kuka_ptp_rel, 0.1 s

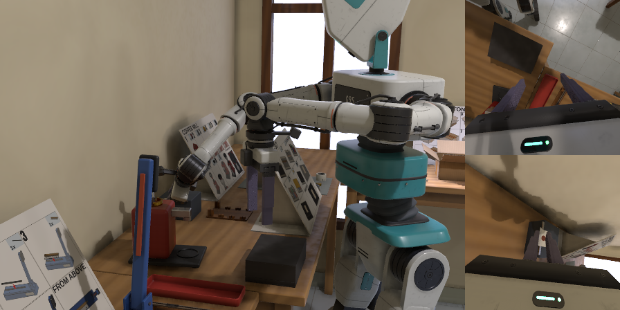R joints 85 7 -125 48 -113 95 65, 603 -334 898, 8 -82 -57, -34 -56 76, 18. L joints 98 41 -94 94 -84 91 -127, 490 199 1007, -1 0 -100, 0 100 0, 95. Torso joints 403. Base. Camera 935 1407 1457, -29 -93 -23, -96 30 1

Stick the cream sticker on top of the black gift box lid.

R: PTP_REL {A1 0.03, A2 0.03, A3 0.01, A4 0.07, A5 0.00, A6 0.00, A7 0.03}
